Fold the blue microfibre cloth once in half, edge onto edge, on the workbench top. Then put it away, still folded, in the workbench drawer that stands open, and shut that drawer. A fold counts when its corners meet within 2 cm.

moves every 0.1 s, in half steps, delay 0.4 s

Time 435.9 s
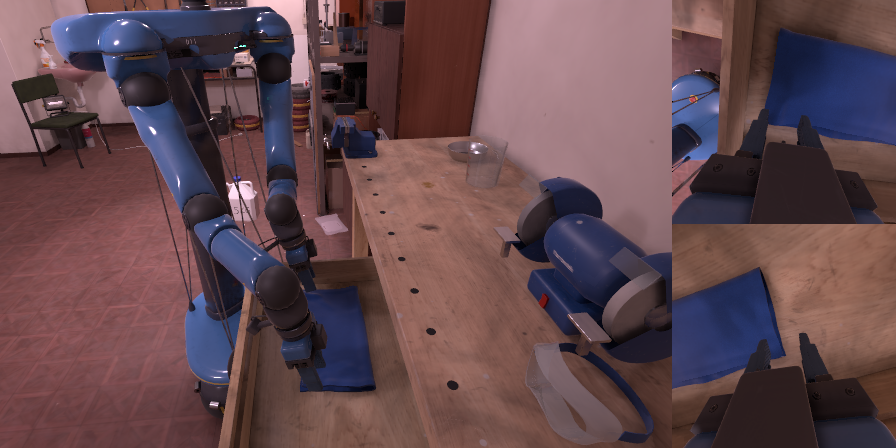C531 R491670380525597498492500400043e427612444 L483670453525597502509500400043e458629530

R477438517499500484500 L498460498499526488500
R469420524499500480483 L500448500499534482504
R454422536499500478500 L500442504499536480500
R438438545499500478494 L501442512497538480523
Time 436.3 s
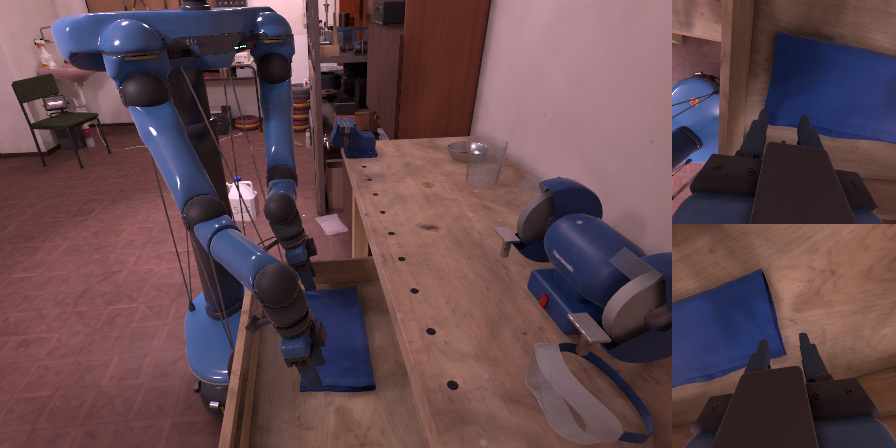C531 R490667380527596498492500400043e426612444 L483668453527596501505500400043e458629530

R425464550499500478500 L507442526495538482500
R419484556499500480494 L508440538493538482536
R415494558499500482500 L508444544493536484500
R415496556501498482495 L510448547493532484516
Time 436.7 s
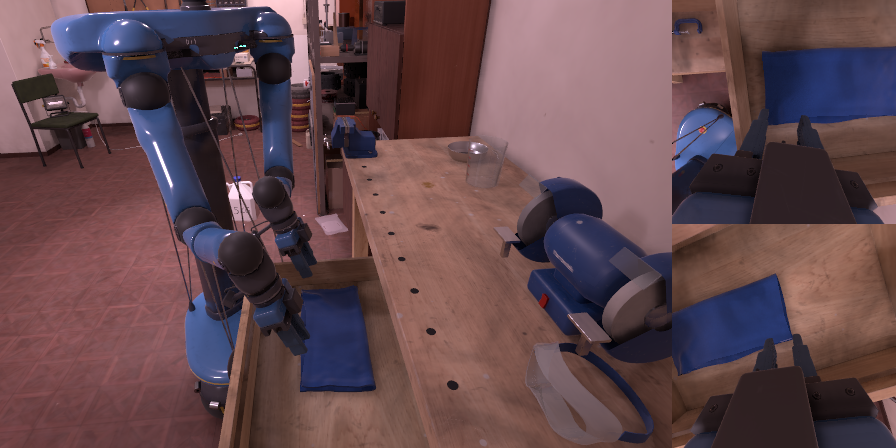C531 R482652386542591496492500400020e417623450 L483657453539592491480499402043e456631532

R415500556501498482500 L508460538495526488500
R415502556499500480492 L505472526496518492500
R415506556499500480500 L503486514
R419514554499500480500 L502496504500502498500
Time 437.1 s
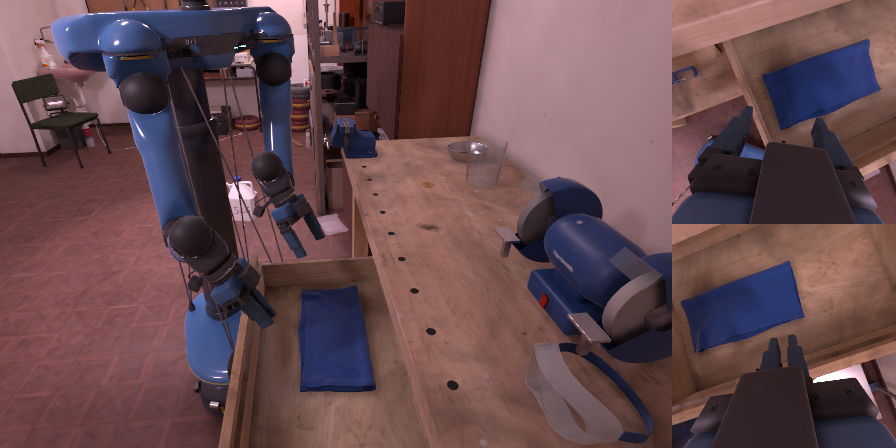C531 R464648398555583495492499400008e402636462 L485644462545585474453499412092e454637542

R440538543499498478500
R463562528499498478500
R485576515499500480500
R500578506499500482500
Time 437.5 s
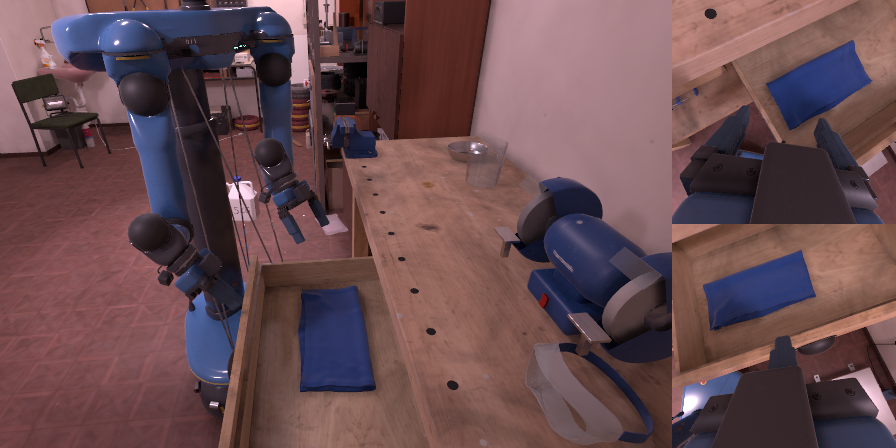C531 R445648410566574494492499400000e389644478 L486639467546582467443499418094e454640549

R504566502499500486500
R502546500501502490500
R502524500500502494500
R500506500
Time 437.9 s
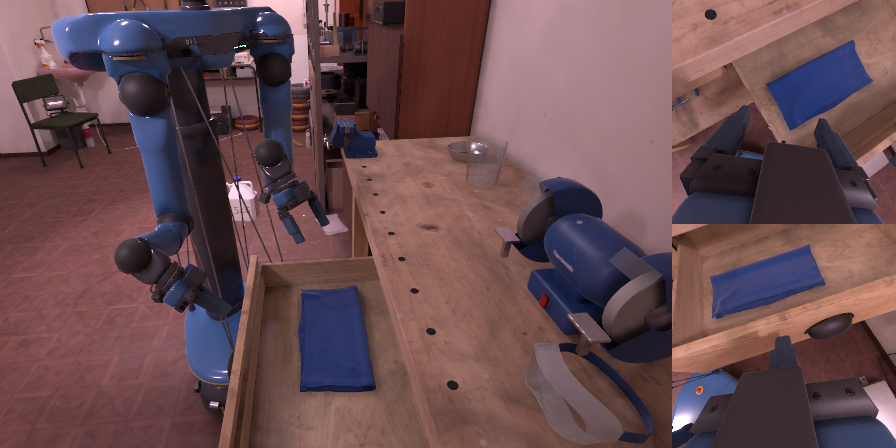C531 R439662416578563494493500400000e383646495 L486639467547582467443500418094e454640549

hold
hold
R512500501
R526500503
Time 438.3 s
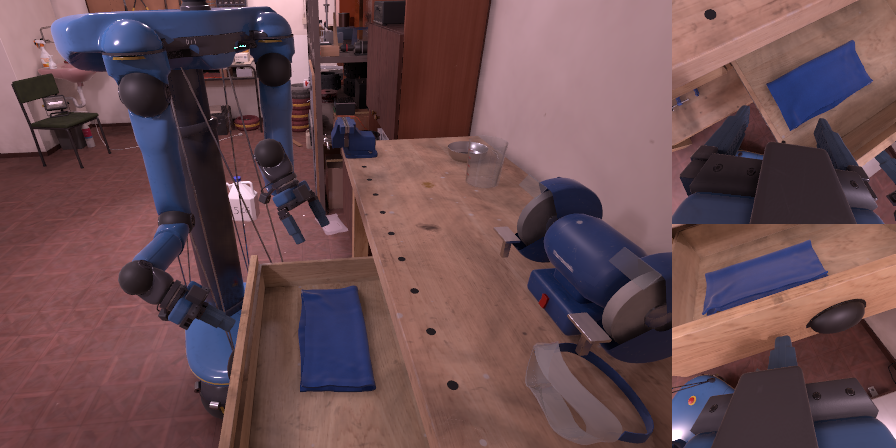C531 R439670416582557493492500400000e383647499 L486639467547582467443500418094e454640549

R538498504
R542498504
R546500504500498498500
R554500505500494496500
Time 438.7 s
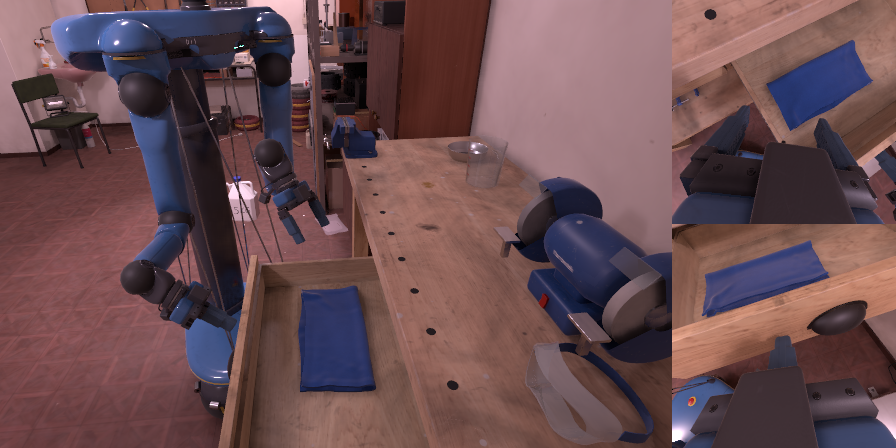C531 R441670416582557493492500400000e383647499 L486639467547582467443500418094e454640549

R568498508501490490500
R584498510501486486500
R596498511501484484500
R599498513499484482500
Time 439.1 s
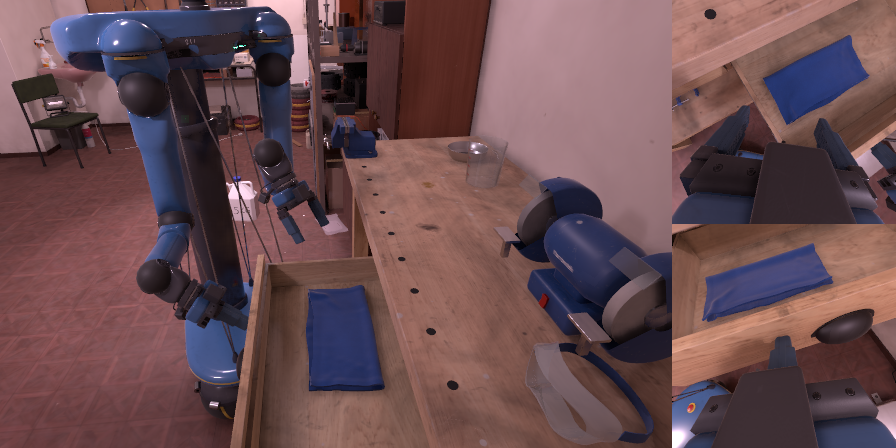C531 R450670417582557494493500400000e383647498 L486639467547582467443500418094e454640549

R599498513499486484500
R599498513501490488500
R600498511501496490500
R600498511501498490500
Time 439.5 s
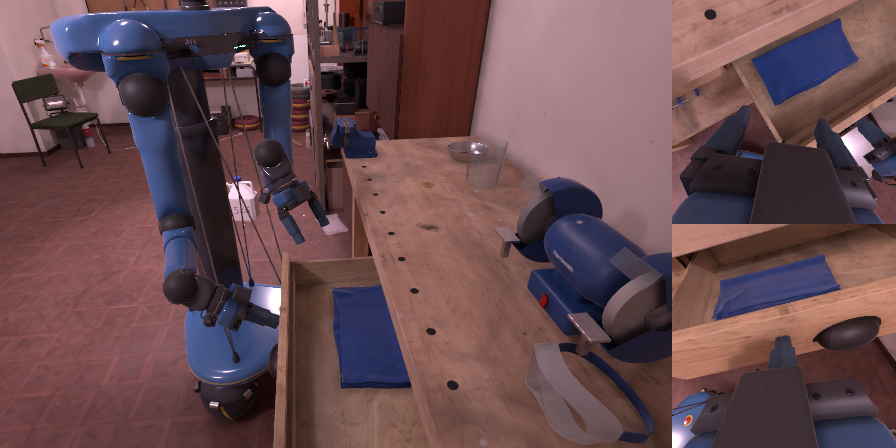C531 R469670419588548503503500400000e386646492 L486639466547582467443500418094e454640549

R600498511500500492500
R600498511500500492500
R600498511500500492500
R600498509500502492500
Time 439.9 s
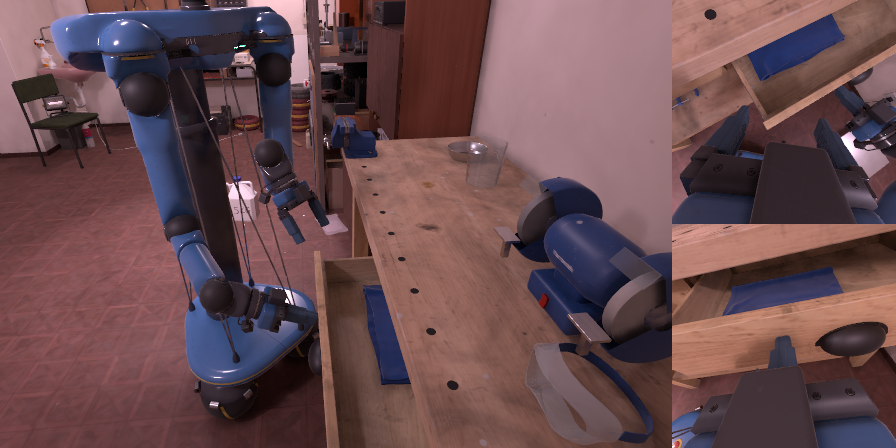C531 R491670421591539509510500400000e393645484 L486639467547582467443500418094e454640549

R598498509500502492500
R592498509500500492500
R578498508500500492500
R562500505500500494500
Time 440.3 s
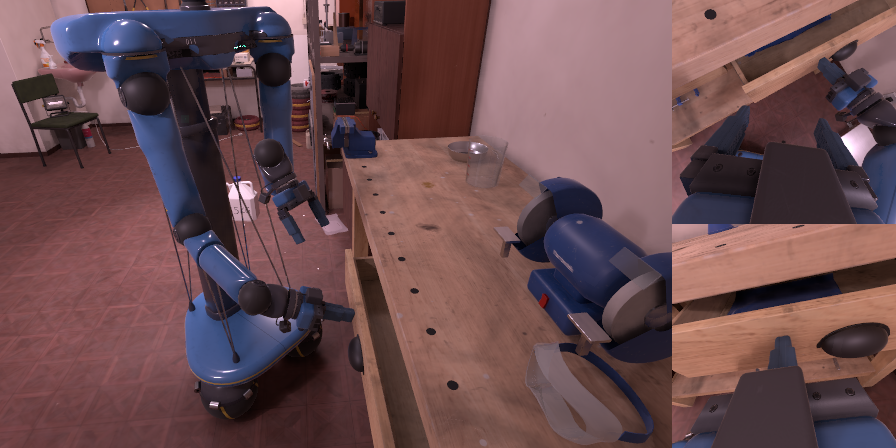C531 R512670424594533510510500401000e403641478 L486639467547582467443500418094e454640549

R544500504
R530500504
R526500503
R528500503
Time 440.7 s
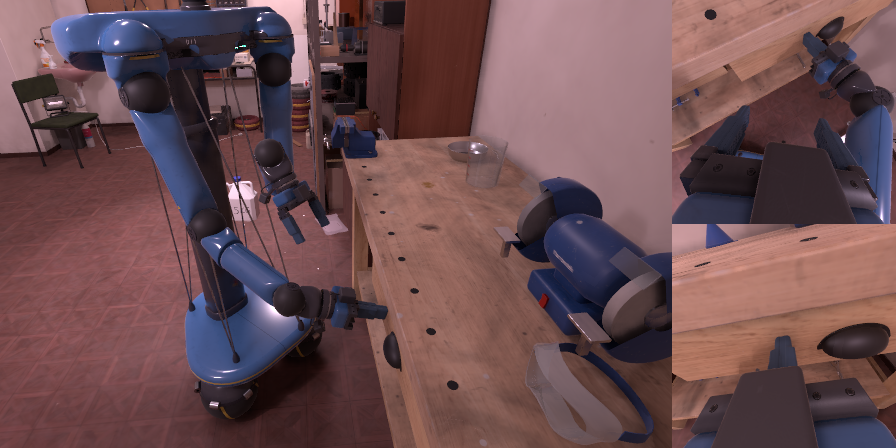C531 R531670425596527509510500400000e415635471 L486639467547582467443500418094e454640549

R528500503
R522500503
R512498501
R508498500
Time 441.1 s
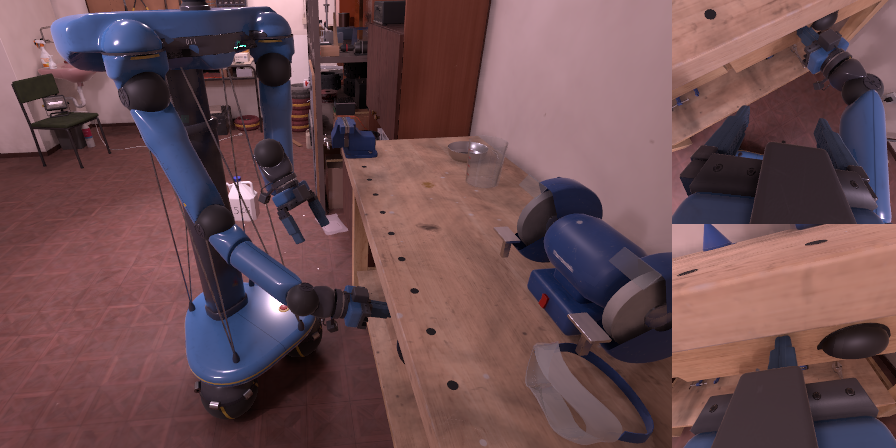C531 R538670426596526509510500400000e422631469 L486639467547582467443500418094e454640549

hold
hold
R494498498498500498515 L502500500
R478498497498500498540
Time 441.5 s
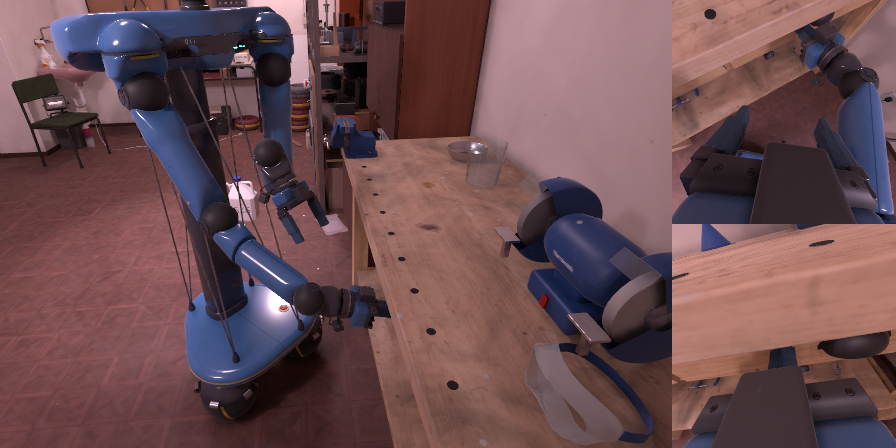C531 R541670426596527509510500400000e425629467 L485639467547582467443500418094e454640549

R454502496500500500540
R436500495500500500540
R426498492500500500540 L498498500
R430498492500500500540
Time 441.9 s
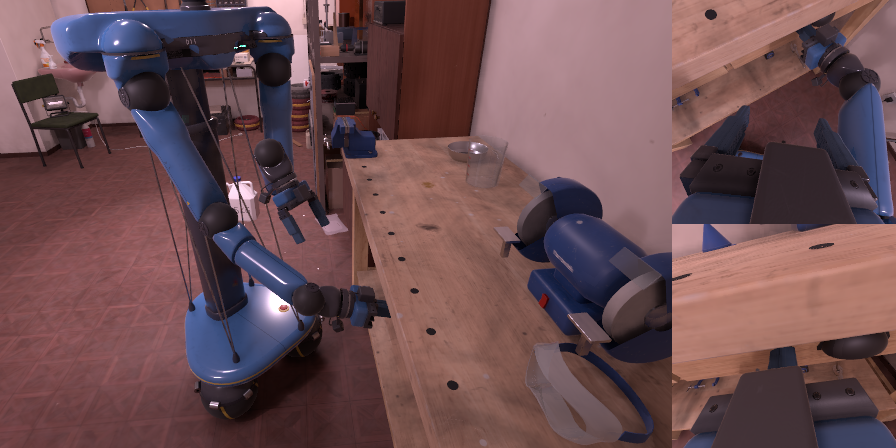C531 R540670426596526509510499400000e425629467 L486639467547582467443500418094e454640549

R448500495500500500540
R466500498500500500538
R482500499
L498500500
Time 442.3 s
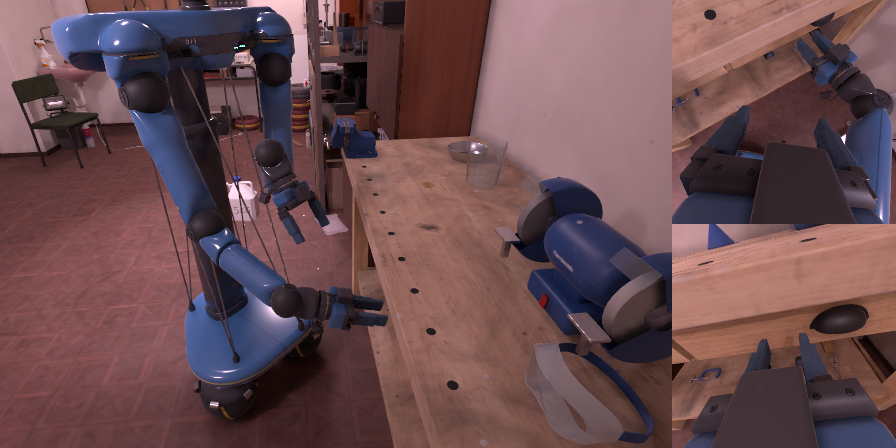C531 R526670425596526509510499400049e415636472 L486639466547582467443500418094e454640549

L498500500
hold
hold
hold
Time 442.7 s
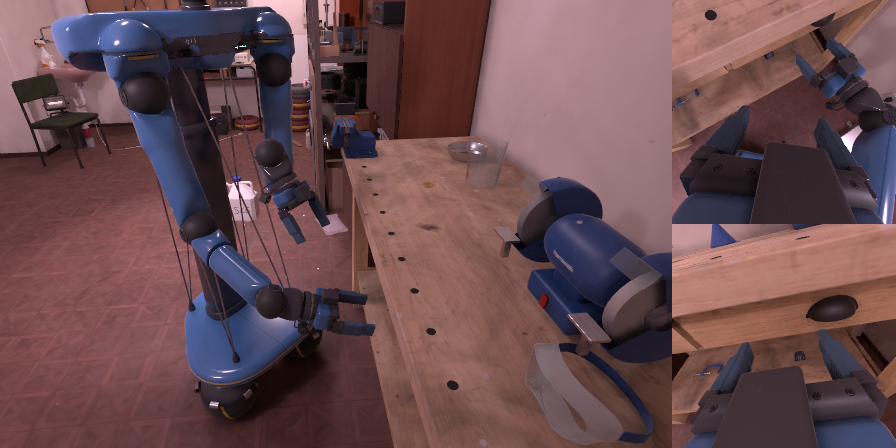C531 R520670424596526509510499400094e408639475 L486639467547582467443500418094e454640549

hold
hold
hold
hold
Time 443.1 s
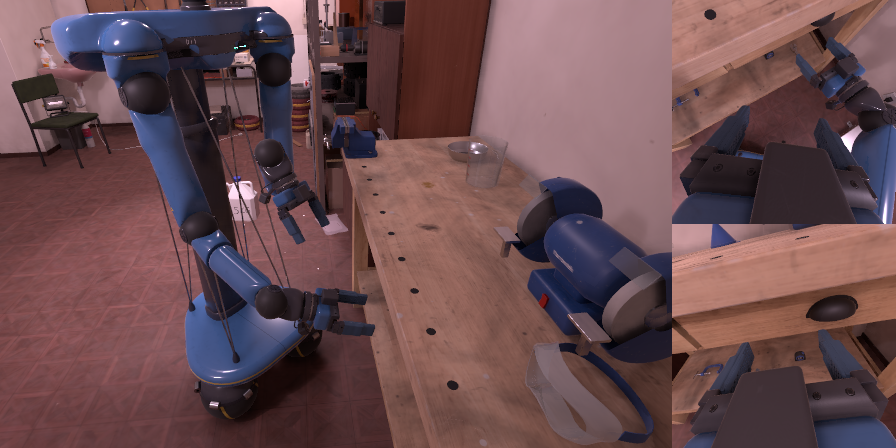C531 R520670424596526509510499400094e408639475 L486639466547582467443500418094e454640549

hold
hold
hold
hold
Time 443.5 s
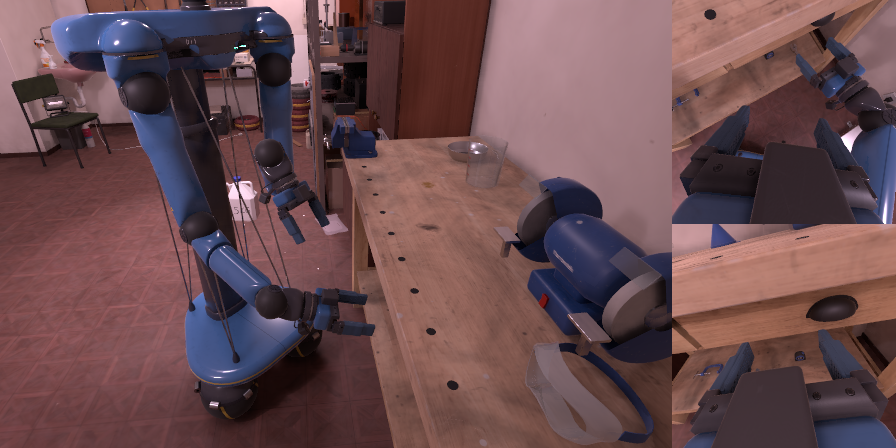C531 R520670424596526509510499400094e408639475 L486639466547582467443500418094e454640549

done
